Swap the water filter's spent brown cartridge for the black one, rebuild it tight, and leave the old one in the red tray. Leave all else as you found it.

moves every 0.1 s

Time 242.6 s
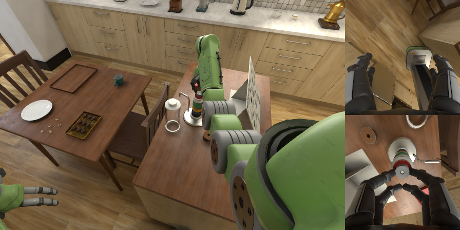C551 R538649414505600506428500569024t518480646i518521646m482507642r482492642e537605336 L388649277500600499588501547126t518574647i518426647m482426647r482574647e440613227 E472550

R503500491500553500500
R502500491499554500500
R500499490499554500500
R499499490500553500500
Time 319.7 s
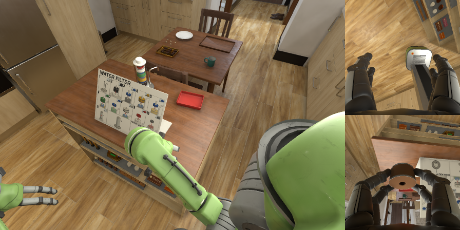C550 R494649330516589543406501534045t519470646i518531646m482526646r482475646e541632265 L389649279500600499588500547126t518574647i518426647m482426647r482574647e443612229 E472550

B493453518
B492446520
B492445520
B493449519
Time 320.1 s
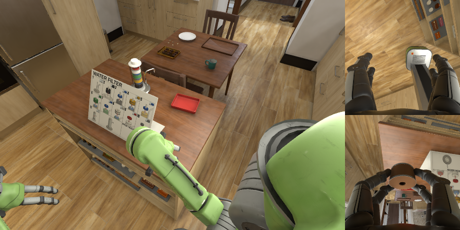C550 R493649329515589543406500535045t519470646i518531646m482526646r482475646e537632264 L388648278499600499588501547126t518574647i518426647m482426647r482574647e440612228 E472550

B494459516
B496471512
B498485506
hold
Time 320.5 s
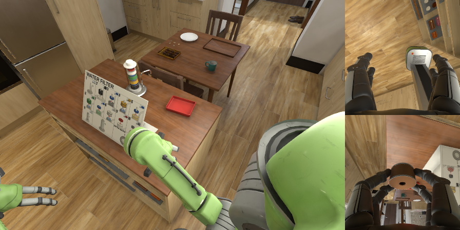C551 R491649329515589543406500534045t519470646i518531646m482526646r482475646e535631263 L386648277499600499588501547126t518574647i518426647m482426647r482574647e437612227 E472550

hold
hold
hold
hold
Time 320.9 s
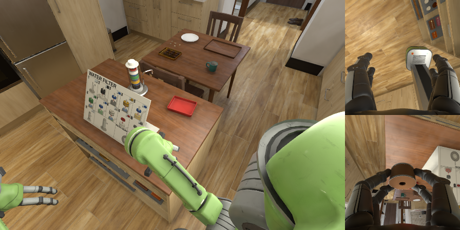C550 R493649329516589543406500534045t519470646i518531646m482526646r482475646e539632265 L388649278500600499588500547126t518574647i518426647m482426647r482574647e441612228 E472550

hold
hold
hold
hold
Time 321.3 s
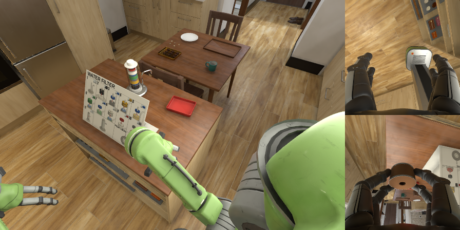C550 R493649329516589543406500534045t519470646i518531646m482526646r482475646e537631264 L388649278500600499588501547126t518574647i518426647m482426647r482574647e440612228 E472550

hold
R504503509
R508507521e495505504
R510509534500499500500e493505509
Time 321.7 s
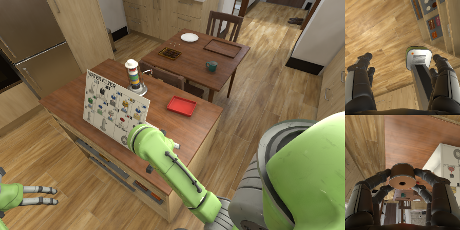C550 R494651334516589543406500534045t519470646i518531646m482526646r482475646e537633266 L388649278500600499588501547126t518574647i518426647m482426647r482574647e440612228 E472550

R511510542e489508514 Le500499500
R512512548500498500500
R512514550501498500500i501480494m501484495r501516495
R513514549501497501500
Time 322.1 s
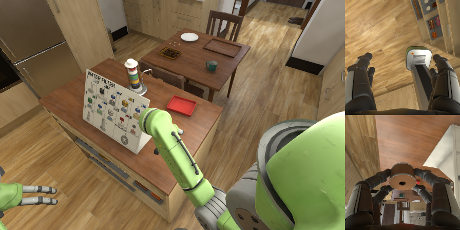C550 R498655353515589542405501532045t519470646i518531646m482524646r482476646e531635273 L388648278500600499588501547126t518574647i518426647m482426647r482574647e440611228 E472550

R514514548501497501500
R514513548501497500500
R512513550
R511514550501497500500
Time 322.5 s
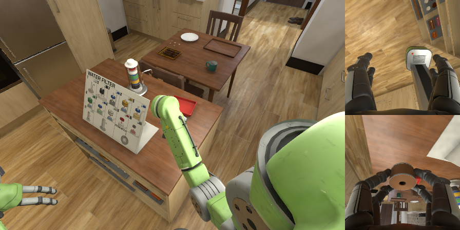C550 R504662374514589543404501529045t519470646i518531646m482524646r482476646e528636285 L388648278500600499588501547126t518574647i518426647m482426647r482574647e440611228 E472550

R511514550501497501500
R512514549501497501500
R512513550502497500500
R512514550502497500500
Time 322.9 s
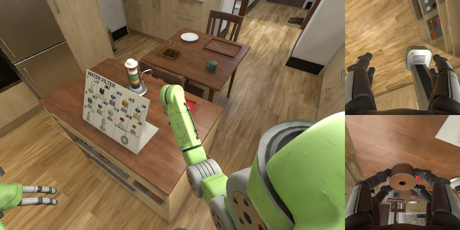C551 R508668395512589543403501525045t519470646i518531646m482524646r482476646e526634298 L388648278500600499588501547126t518574647i518426647m482426647r482574647e440611227 E472550

R511515551
R511515551501498501500
R511515551501497501500
R510513546
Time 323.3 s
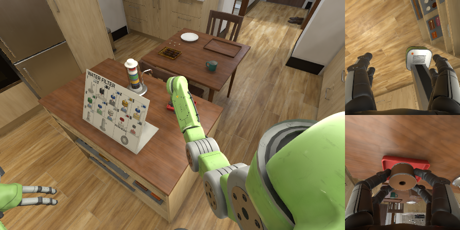C551 R512675417510589544403500522045t519470646i518531646m482524646r482476646e525626315 L388648278500600499588501547126t518574647i518426647m482426647r482574647e440611227 E472550

R508511540501498500500
R506507530
R504504520
R502501509
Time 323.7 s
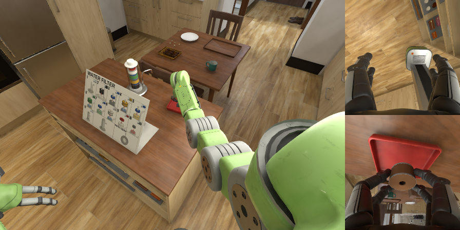C551 R515679431510589544402500521045t519470646i518531646m482524646r482477646e525615328 L388648277500600499588501547126t518574647i518426647m482426647r482574647e441611227 E472550

hold
hold
hold
hold
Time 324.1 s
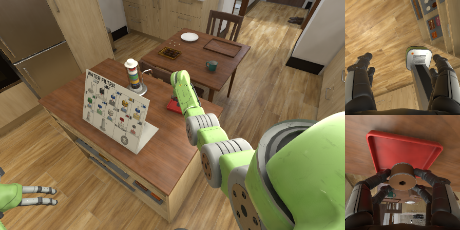C551 R515679432510589544402500521045t519470646i518531646m482524646r482477646e525614329 L388648278500600499588501547126t518574647i518426647m482426647r482574647e440611227 E472550

R499507499
R498516498
R498520498
R498519498m501486496r501514496
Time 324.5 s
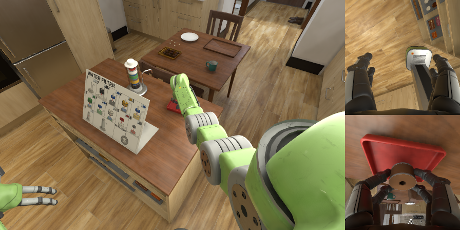C551 R515685432510589544402500521045t519470646i518531646m482524646r482477646e524613330 L388648278500600499588501547126t518574647i518426647m482426647r482574647e440611227 E472550

R499514499e498488508
R500510498e498488507
R501506498
R501506496
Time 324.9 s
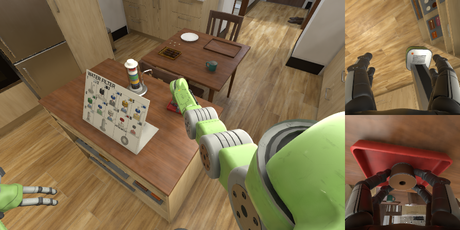C551 R514691432510589544402500521045t519470646i518531646m482524646r482476646e524610332 L388648278500600499588501547126t518574647i518426647m482426647r482574647e441612227 E472550

R500502497
hold
hold
Rt500511497i500485496m500489497r500511497
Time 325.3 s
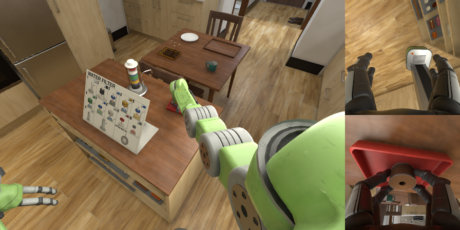C550 R514691432509589545402500521045t519470646i518531646m482524646r482476646e524609333 L388648278500600499588501547126t518574647i518426647m482426647r482574647e440612227 E472550

Rt500504499i500495499m500496499r500504499
Rt500499500i500501500m500501500r500499500
Rt500499500i500501500m500501500r500499500
Rt500498500i500501500m500502500r500498500
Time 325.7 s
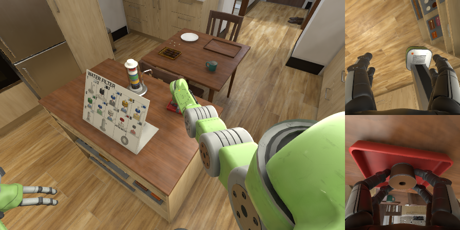C551 R514692432509589544402500521049t519468646i518533646m482526646r482475646e524609333 L388648278500600499588501547126t518574647i518426647m482426647r482574647e440612227 E472550

Rt500498500i500502500m500502500r500498500
Rt500495500i500505500m500508500r500492500
R501499498t500493500i500507501m500512500r500488500
Ri500508501m500509500r500491500
